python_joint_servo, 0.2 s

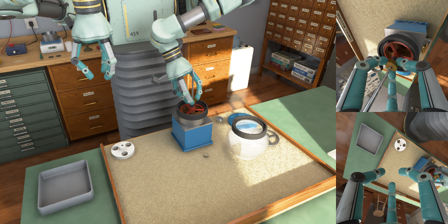R joints 111 40 -90 95 -119 128 98, 498 -223 1137, 0 0 -100, -5 100 0, 36, tips 0 -26 147, 22 13 147, -22 13 147. L joints 106 9 -113 118 -136 106 -68, 453 63 966, 37 28 -88, -71 -52 -47, 23, tips 0 19 145, 18 -9 145, -18 -9 145. Torso joints 380. Base. Camera 1119 -247 1393, -80 26 -55, 33 94 -3
right.servo_j([1.930, 0.707, -1.563, 1.658, -2.073, 2.231, 1.705])
right.gripper.move(0.036)
right.move_thumb(0.000, -0.026, 0.147)
right.move_index(0.022, 0.013, 0.147)
right.move_middle(-0.022, 0.013, 0.147)
left.servo_j([1.852, 0.164, -1.978, 2.067, -2.367, 1.846, -1.191])
left.gripper.move(0.023)
left.move_thumb(0.000, 0.019, 0.145)
left.move_index(0.018, -0.009, 0.145)
left.move_middle(-0.018, -0.009, 0.145)
torso.move(0.380)
base.move(0.000, 0.000, 0.000)

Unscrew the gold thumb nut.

right.servo_j([1.929, 0.708, -1.563, 1.658, -2.072, 2.230, 1.704])
right.move_index(0.023, 0.013, 0.147)
right.move_middle(-0.023, 0.013, 0.147)
left.servo_j([1.810, 0.086, -1.938, 1.828, -2.243, 2.023, -0.974])
left.gripper.move(0.008)
left.move_thumb(0.000, 0.009, 0.140)
left.move_index(0.002, -0.002, 0.138)
left.move_middle(-0.002, -0.001, 0.138)
base.move(0.000, 0.000, -0.001)
